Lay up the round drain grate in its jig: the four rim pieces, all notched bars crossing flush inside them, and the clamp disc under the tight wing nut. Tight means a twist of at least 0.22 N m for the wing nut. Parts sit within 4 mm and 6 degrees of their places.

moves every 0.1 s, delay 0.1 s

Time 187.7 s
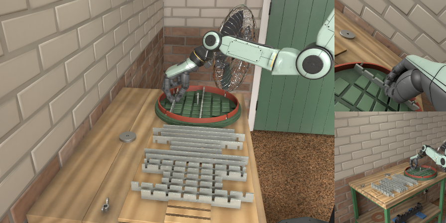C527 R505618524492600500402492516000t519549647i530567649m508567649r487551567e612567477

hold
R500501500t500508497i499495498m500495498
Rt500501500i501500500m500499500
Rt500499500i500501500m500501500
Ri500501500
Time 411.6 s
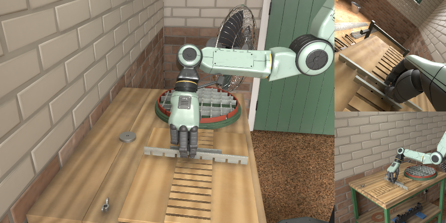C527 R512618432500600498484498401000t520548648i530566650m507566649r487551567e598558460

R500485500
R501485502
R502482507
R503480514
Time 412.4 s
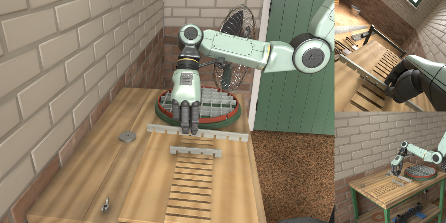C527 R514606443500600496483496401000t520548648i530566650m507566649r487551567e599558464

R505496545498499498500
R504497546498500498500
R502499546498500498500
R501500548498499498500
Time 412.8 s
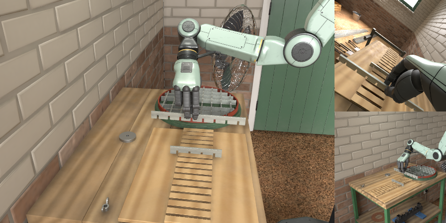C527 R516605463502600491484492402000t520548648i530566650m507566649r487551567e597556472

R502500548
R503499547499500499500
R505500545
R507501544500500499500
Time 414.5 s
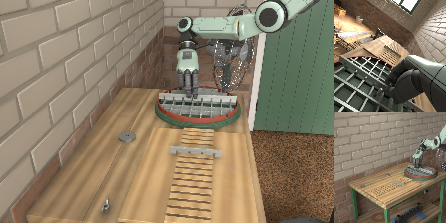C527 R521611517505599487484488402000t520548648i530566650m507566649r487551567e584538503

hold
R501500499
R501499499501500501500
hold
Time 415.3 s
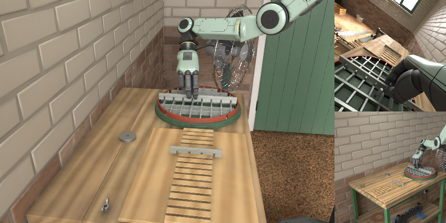C527 R521611516504599488485489402000t520548648i530566650m507566649r487551567e585539502

hold
hold
hold
R501498500
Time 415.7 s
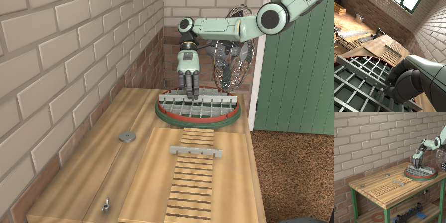C527 R521611516504599488484489402000t520548648i531565650m509566649r487551567e585539502

R501498500501501501500
R501499500
hold
R501499500
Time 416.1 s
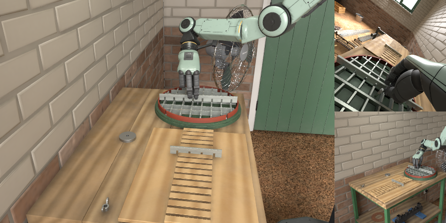C527 R522611516503599489484489402000t520548648i531565650m509566649r487551567e586541501

hold
hold
R500499500
R500499501500501500500
hold
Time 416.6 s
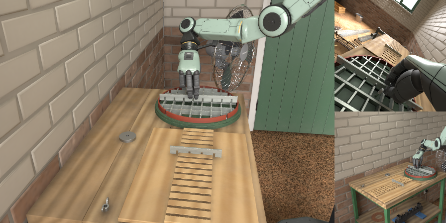C527 R522611517503599489484489402000t520548648i531565650m509566649r487551567e586541501

R500500500500502501500
hold
R500500500500501500500
R500499500500501500500
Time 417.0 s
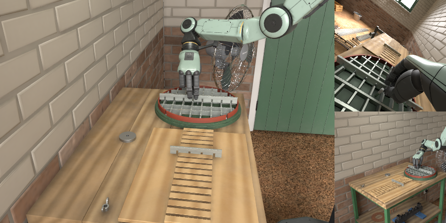C527 R522612517502599489481489402000t520548648i531565650m509566649r487551567e587542500

hold
hold
hold
R499499500
R499500499
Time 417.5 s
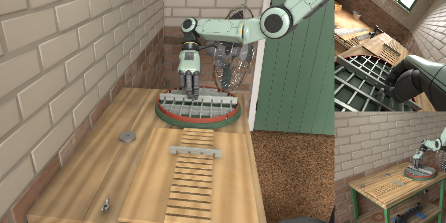C527 R522612517502599488481489402000t520548648i531565650m509566649r487551567e588542500

R500501499500501500500
hold
R500501500
R500502501
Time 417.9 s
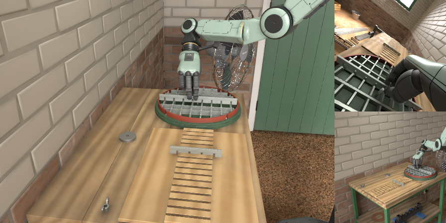C527 R521612516502599488480489403000t520548648i531565650m509566649r487551567e588542500

R500502501
R500502500
R501501499t503525489m498488493
R501501499
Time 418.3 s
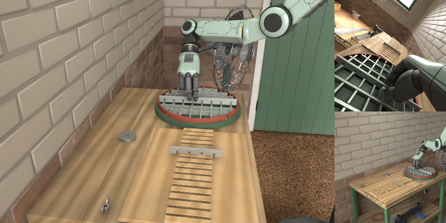C527 R521614517502599488480489403000t520548648i531565650m509566649r487551567e587541501

hold
hold
hold
R501500500
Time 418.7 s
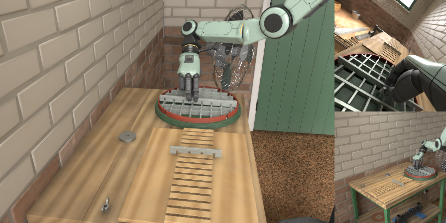C527 R522614516502599488480489403000t520548648i531565650m507566649r487551567e587542501

hold
R500499500
hold
hold
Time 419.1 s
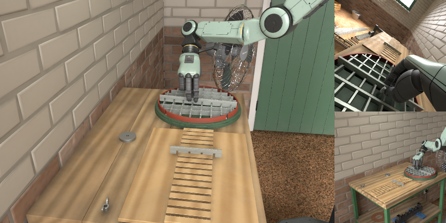C527 R522614517502599488480489403000t520548648i531565650m507566649r487551567e588542501

hold
R500499501500499500500
hold
R500499500500499499500
hold
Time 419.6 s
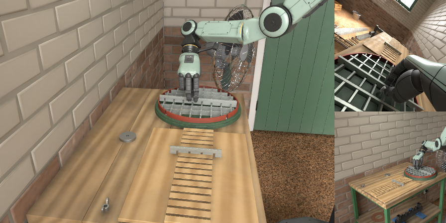C527 R522614517502599488481489403000t520548648i531565650m507566649r487551567e587541501

R500498500500499499500
R500498500
hold
R500499499500500499500
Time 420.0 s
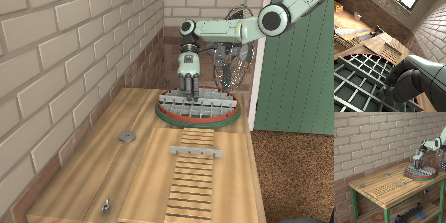C527 R522614517503599488482489402000t520548648i531565650m507566649r487551567e586540501

hold
hold
R500499500500499500500
hold
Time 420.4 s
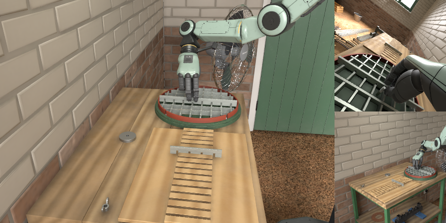C527 R522614517504599489482489402000t520548648i531565650m507566649r487551567e586540501

hold
R500500500t502519492i497488495m500491496
Rt501507498i499496499m500497499
Rt500499500i500501500m500501500
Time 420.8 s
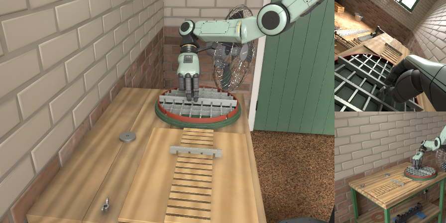C527 R522614517504599489483489402000t520547648i531565650m508566649r487551567e585540502

hold
Ri500501500m500501500
Rt500499500i500501500m500501500r500500501
Rt500498500i500503500r500498506
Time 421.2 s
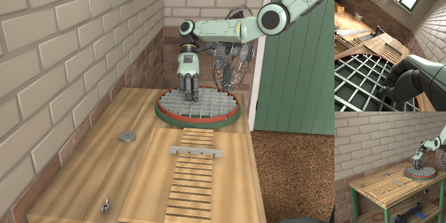C527 R521614517504599489483489402002t520546648i531567650m508567649r487551567e585540502

Rt500497501m500501501r500499506
Rm500501501r500499507
Rr500499506
Rt500499500r500498505
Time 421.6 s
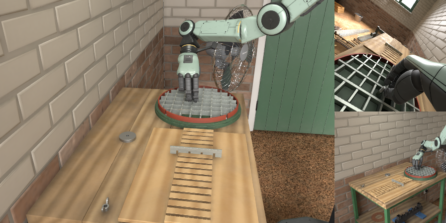C527 R521614517504599489483489402007t520543649i531569650m508569650r487550574e585540502

Rr500499503
hold
R500499500m501501500
R499495498501500500500
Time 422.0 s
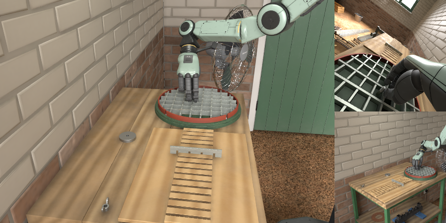C527 R522614517504599489483489402008t519542649i531570650m508569650r487548579e585540502

R499490495502500501500
R499487487503500501500
R499486478503500501500
R499488469503500501500
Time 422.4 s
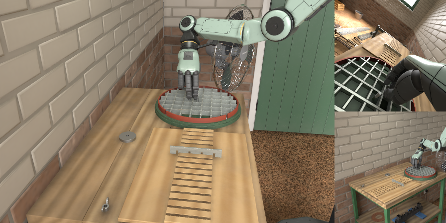C527 R521609513503600492483493402009t519542649i531570650m509570650r487548579e588543498

R498492462502500502500
R499496458502499501500
R499498456501499501500
R499499455
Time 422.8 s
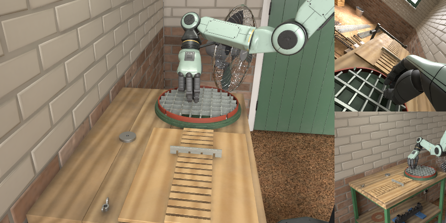C527 R520606496501600496484497401009t519542649i531570650m509570650r487548579e593551487

R499499455500500500500
R499498456
R498499457500500500500
R499501458500500500500
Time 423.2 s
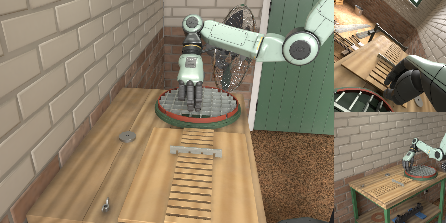C527 R519605477500600497484498401009t519542649i531570650m509570650r487548579e598556477

R500502458
R500502457500500500500
R500501457
R499502456500500501500
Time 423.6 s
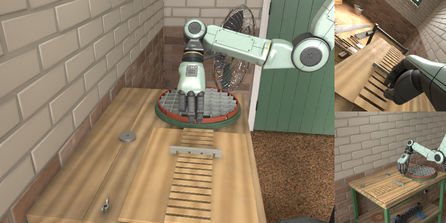C527 R519606458501600499484499401009t519542649i531570650m509570650r487548579e601559469

R497504456
R496507462
R497510470
R498513481
